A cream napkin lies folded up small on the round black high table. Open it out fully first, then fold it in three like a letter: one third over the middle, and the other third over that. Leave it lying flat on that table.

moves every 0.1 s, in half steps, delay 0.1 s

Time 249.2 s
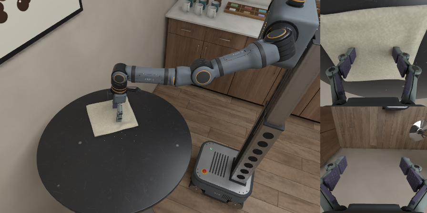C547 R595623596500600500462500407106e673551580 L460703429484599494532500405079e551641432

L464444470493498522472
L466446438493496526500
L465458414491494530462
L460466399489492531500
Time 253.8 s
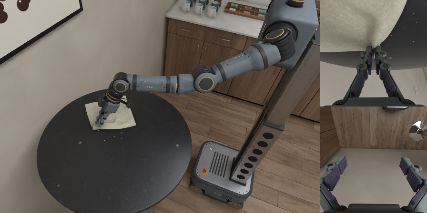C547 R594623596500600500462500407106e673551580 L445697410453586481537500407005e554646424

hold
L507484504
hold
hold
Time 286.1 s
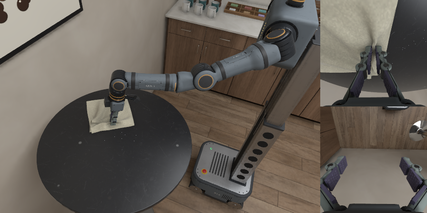C547 R594623596500600500462500407106e673551580 L459701415480598493531500405007e552641424

hold
L502498504
hold
hold
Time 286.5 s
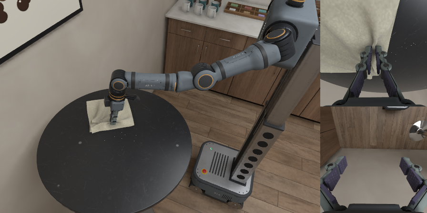C547 R594623596500600500462500407106e673551580 L459701415480598493531500405007e552641424

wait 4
L506498502
hold
hold
hold
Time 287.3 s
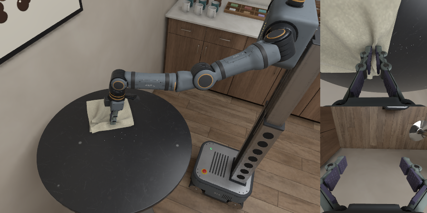C547 R594623596500600500462500407106e673551580 L459701415480598493531500405007e552641425

L506494502
L510480506
L516464512
L520450517
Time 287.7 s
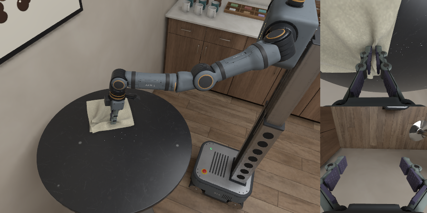C547 R594623596500600500462500407106e673551580 L460699416480598493531500405007e553643424

L523446520
L519456515
hold
hold
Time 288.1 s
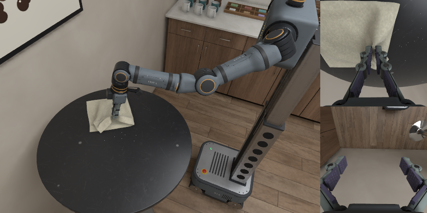C547 R594623596500600500462500407106e673551580 L462693419480598493531500405007e554646423

hold
hold
hold
hold
hold
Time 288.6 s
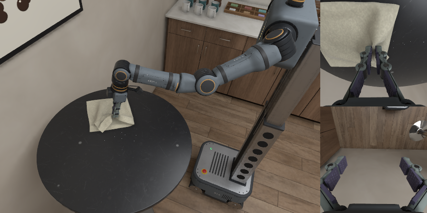C547 R594623596500600500462500407106e673551580 L462692419480598493531500405007e555646422

L515492495501484498500
L524490492502468497500
L532490487503456495500
L535494487503450495500
L534502488504448493500
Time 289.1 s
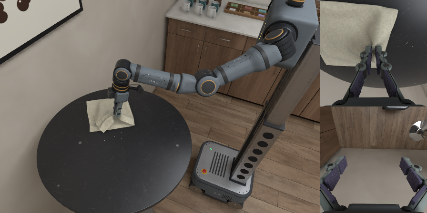C547 R594623596500600500462500407106e673551580 L464692418482598492542500409007e555647421

L534512488505446492500
L531522489506446490500
L528528489509450489500
L521524492507462493500
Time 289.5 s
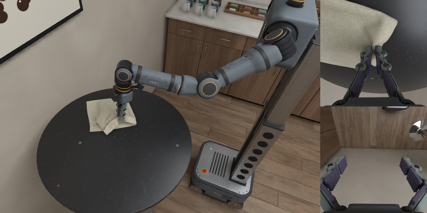C547 R594623596500600500462500407106e673551580 L469693416489599491565500424007e556648420

hold
hold
hold
hold
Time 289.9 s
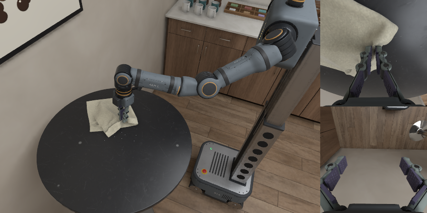C547 R594623596500600500462500407106e673551580 L471696415493599492577500436007e556648420

hold
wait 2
L500498500
hold
hold
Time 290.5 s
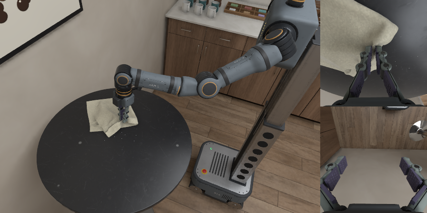C547 R594623596500600500462500407106e673551580 L471696415493599492577500436007e556647420

hold
hold
L512504493500492500500
L518510487500486500512
L517508485500486500500
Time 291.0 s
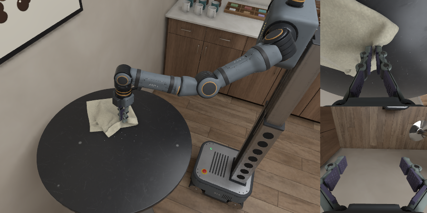C547 R594623596500600500462500407106e673551580 L471697415494599492578500437007e556647420

L512500489500490500522
L501480487499500502500
L492462483495508504516
L478454467490516508500
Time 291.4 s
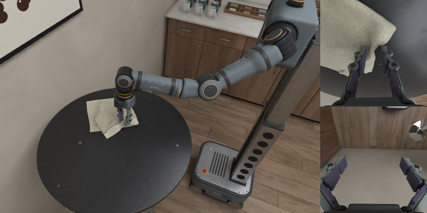C547 R594623596500600500462500407106e673551580 L472697413494599492580500440032e557649418

L466460452486518510500
L457476437485518512500
L453490432484516514500
L465498447488512511500
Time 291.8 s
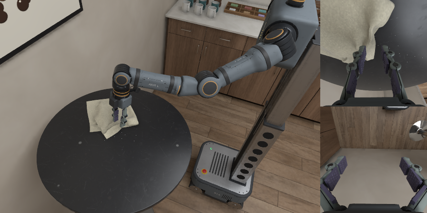C547 R594623596500600500462500407106e673551580 L466691405487598485574500433033e554643418

hold
hold
hold
hold
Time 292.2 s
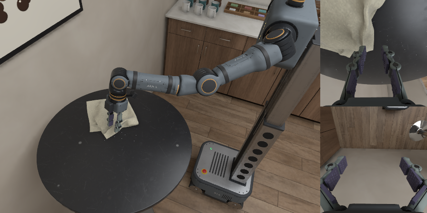C547 R594623596500600500462500407106e673551580 L463692401484597483572500431033e554642418

hold
L483516496493504507504
L466532495487506513505
L461544494486508515500
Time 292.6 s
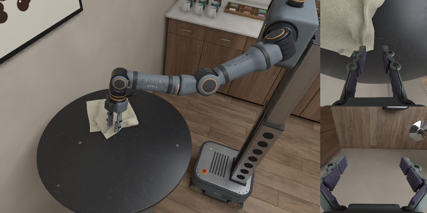C547 R594623596500600500462500407106e673551580 L461694400481596481571500430033e553641419

L469542497488506511500
L482536498493504507500
L493530500
hold
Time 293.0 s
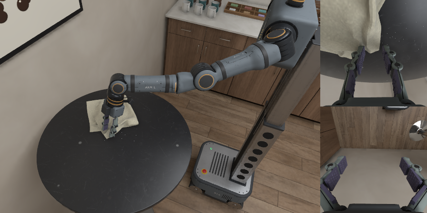C547 R594623596500600500462500407106e673551580 L457699400477594477569499428038e551639422

hold
L506502499
L504500500499500502493
hold
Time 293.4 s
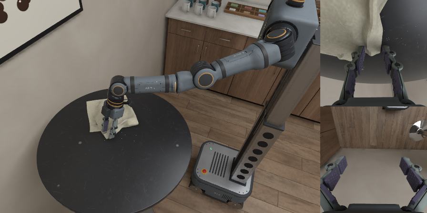C547 R594623596500600500462500407106e673551580 L456701400476594476569500428038e551638423

hold
L504498500
hold
hold
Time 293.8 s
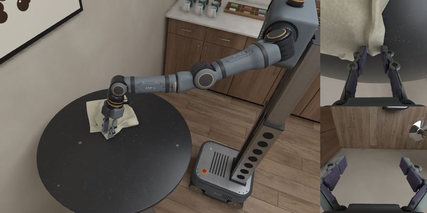C547 R594623596500600500462500407106e673551580 L456701400475594476569500428031e551638423

hold
L506498499500500500492
hold
L504498500
hold
L504498500500500500497
L504498500500500500490
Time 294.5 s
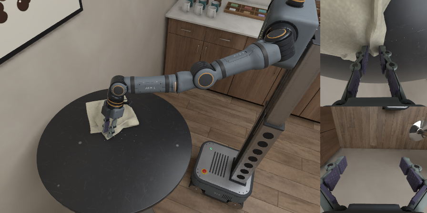C547 R594623596500600500462500407106e673551580 L456701400475594476569500428023e551638423

L504498500500500500505
L504498500500500500507
hold
hold
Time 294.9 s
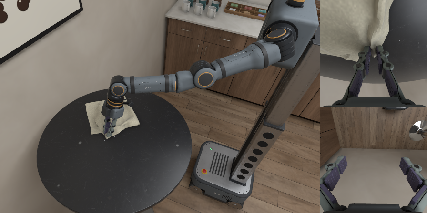C547 R594623596500600500462500407106e673551580 L456701400475594476569500428016e551638423

hold
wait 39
L507498500500500500490
L506498502500500500490
L504500500500500500490
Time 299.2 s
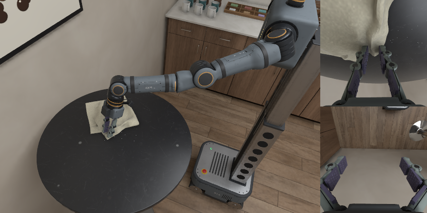C547 R594623596500600500462500407106e673551580 L456701400475594476569500428023e551637423

L504500500500500500490
hold
hold
hold
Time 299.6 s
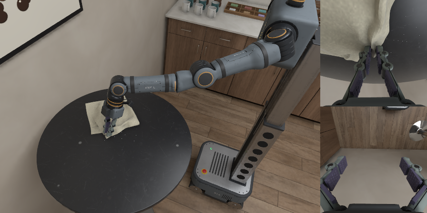C547 R594623596500600500462500407106e673551580 L456701400475594476569500428012e550637423

L506498499
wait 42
L504498500500500500496
hold
hold
hold
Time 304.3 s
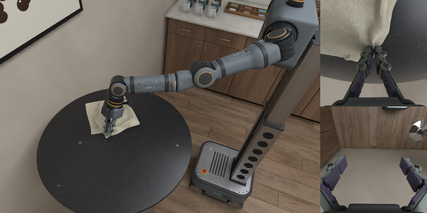C547 R594623596500600500462500407106e673551580 L456702400476594476569500428006e550637423

L506498502
hold
hold
L504500500
hold
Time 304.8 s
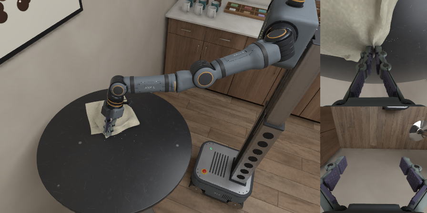C547 R594623596500600500462500407106e673551580 L456702400475594476569500428006e550637423

hold
hold
hold
hold
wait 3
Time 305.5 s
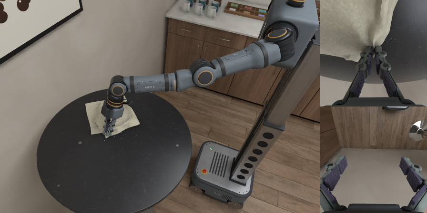C547 R594623596500600500462500407106e673551580 L456702400475594476569500428006e550636424

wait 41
L504482509
L503466518
L500448526
L499444528
L500454522
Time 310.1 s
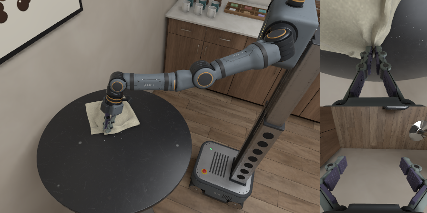C547 R594623596500600500462500407106e673551580 L455696403475594476569500428006e551638424

hold
hold
hold
hold
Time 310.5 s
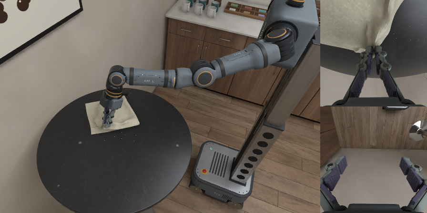C547 R594623596500600500462500407106e673551580 L455693405475594476569500428006e550637425

L506498499
hold
hold
hold
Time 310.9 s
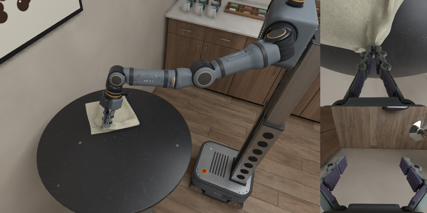C547 R594623596500600500462500407106e673551580 L455693405476594476569500428006e550638424

hold
hold
hold
L507496500
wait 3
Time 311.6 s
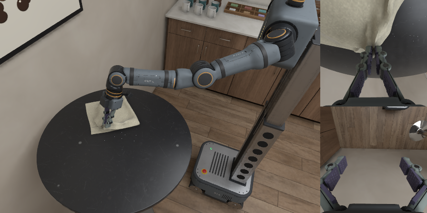C547 R594623596500600500462500407106e673551580 L455693405476594476569500428006e551638424

L504498500
hold
hold
L494494513497514505500
L483490527492528509500
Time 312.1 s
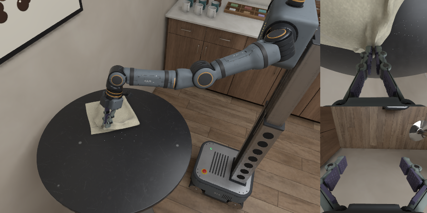C547 R594623596500600500462500407106e673551580 L455693405476594476569500428006e551638424

L475486543494542510500
L473484557496548507500
L480480575500552500500
L491480592504552493500
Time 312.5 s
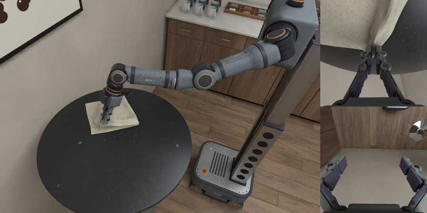C547 R594623596500600500462500407106e673551580 L452692409468592478556500417006e552641425

L509480608506550487500
L528480613507546485500
L548482614505540484500
L564484608505534484500
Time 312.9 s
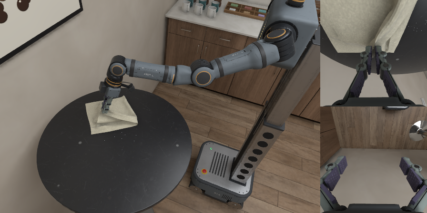C547 R594623596500600500462500407106e673551580 L452689426469594490530500405006e551642430

L577488602504530483500
L589490590504528483500
L600496581504526483500
L611498568505526484500
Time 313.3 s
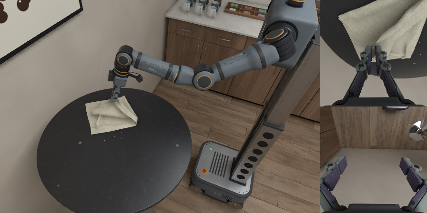C547 R594623596500600500462500407106e673551580 L460687440474596495516500401007e555649432

L618504557507526485500
L625506542509526487500
L629510525511526486500
L631514510513526487500
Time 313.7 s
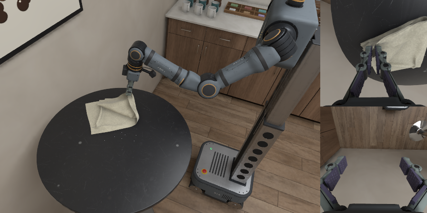C547 R594623596500600500462500407106e673551580 L479687450480598502501502400007e565662428

L630518493513526487500
L629520480510524488500
L627524465508524488500
L622526454504524486500
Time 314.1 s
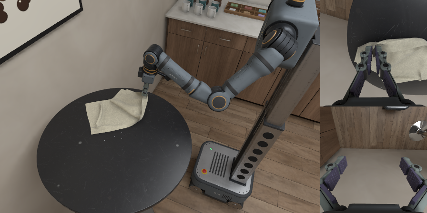C547 R594623596500600500462500407106e673551580 L498690450486598510488508401007e576668414

L612528444502522485500
L600526436499522483500
L586526432499520483500
L574524429496518483500
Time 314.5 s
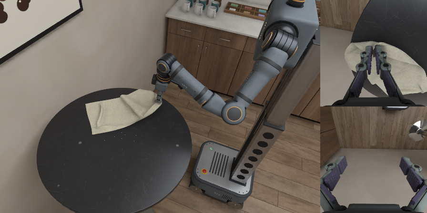C547 R594623596500600500462500407106e673551580 L514694442493599512477510403007e585662394

L565524428497516486500
L557522430498514489500
L542514446498510492500
hold
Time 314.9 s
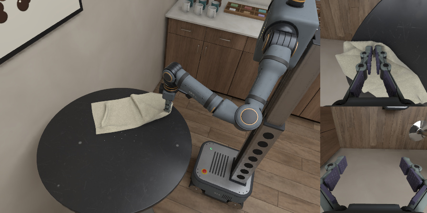C547 R594623596500600500462500407106e673551580 L523698432500599510469510405007e590647378

hold
hold
hold
hold
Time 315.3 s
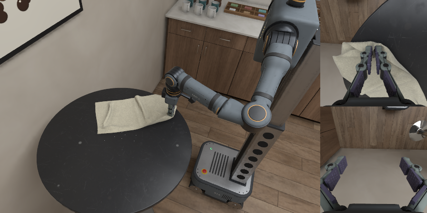C547 R594623596500600500462500407106e673551580 L525699429502599510468510406007e590644376

hold
hold
L504498498
L504498498
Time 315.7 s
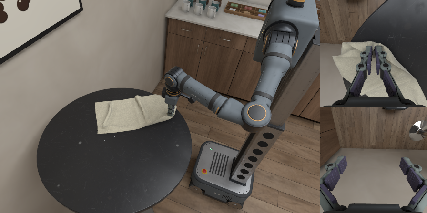C547 R594623596500600500462500407106e673551580 L525699429502599510468510406007e590644376

hold
hold
hold
L504498498
hold
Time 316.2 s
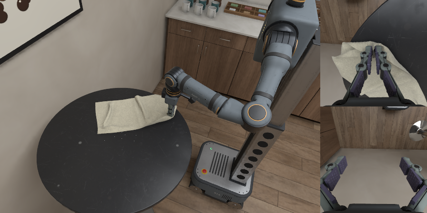C547 R594623596500600500462500407106e673551580 L525699429503599510468510406007e590643376

L508498491502502494500
L517496480502508482500
L526492467500514474500
L536490459497518472500
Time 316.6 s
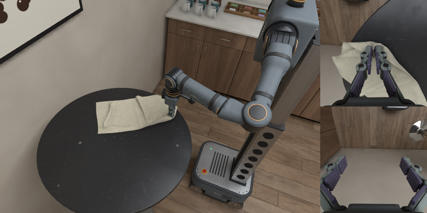C547 R594623596500600500462500407106e673551580 L526699428507599510467512406007e590643376

L538490460493516477506
L532490468495512482500
L527490477494506487518
L522488483496502491500
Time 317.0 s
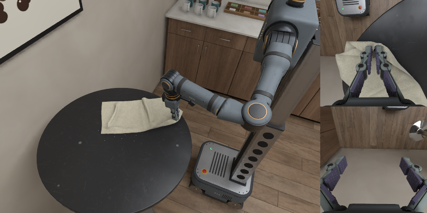C547 R594623596500600500462500407106e673551580 L531698422520598507461514409013e589641375

L513478487494498494519
L500456488493492500500
L476446497494486506500
L445450508498480515500
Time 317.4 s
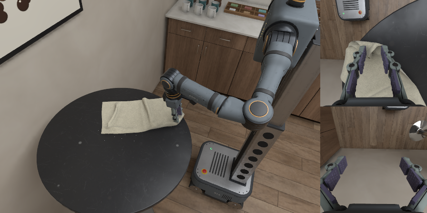C547 R594623596500600500462500407106e673551580 L531693420521598504464512408032e588636374

L418464521504474524500
L398476530507472530500
L389482536507472533500
L385484538507472533500
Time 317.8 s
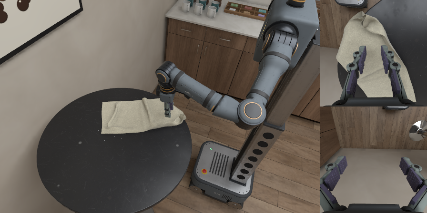C547 R594623596500600500462500407106e673551580 L517688423508599509475510404032e584646381

L384486537507472530497
L383486539504472527500
L381488538502472523500
L381492538501472520500
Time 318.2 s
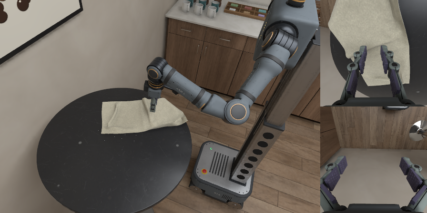C547 R594623596500600500462500407106e673551580 L500687429493599512487511401029e576656395

L380498535499474521500
L381504533499476523500
L382510529499478528500
L381514526498478532500
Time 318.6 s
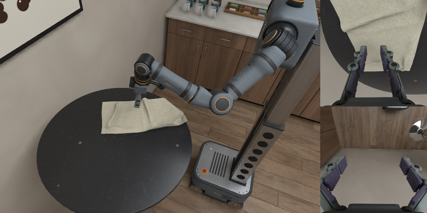C547 R594623596500600500462500407106e673551580 L481687433482598511499511401029e567658410

L382516524496478536500
L382516524495478537500
L381516526493478536500
L380518525493478536500
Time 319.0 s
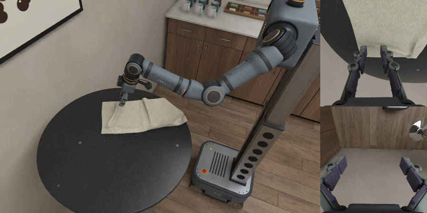C547 R594623596500600500462500407106e673551580 L463690437465594507509510401029e562656421

L395514523494482532500
L430510517
hold
hold
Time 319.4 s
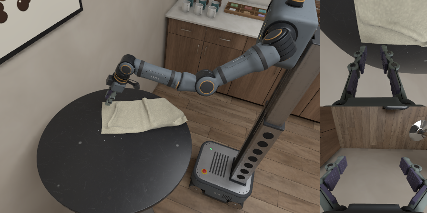C547 R594623596500600500462500407106e673551580 L450692440455589502515510402029e557652429

hold
hold
L503498499
hold
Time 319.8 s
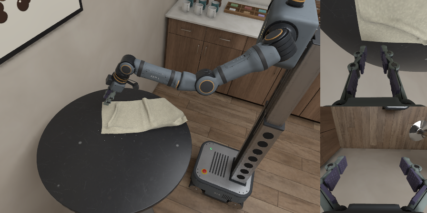C547 R595623596500600500462500407106e674551580 L450692440453588501516509402029e557652430

hold
L501498503
hold
hold
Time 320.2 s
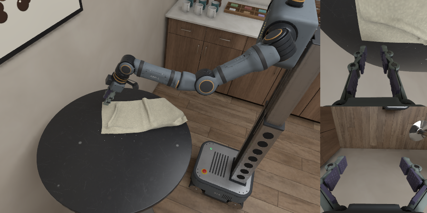C547 R594623596500600500462500407106e673551580 L449692440453588501516509402029e557652430

hold
hold
hold
L502512489495490492500
L504526479493480486500
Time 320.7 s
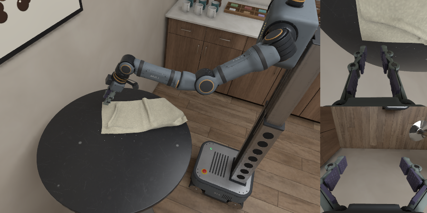C547 R594623596500600500462500407106e673551580 L449692440453588501516509402029e557652430

L504538472489474481500
L506542473489474481500
L506540480491480485500
L506534490
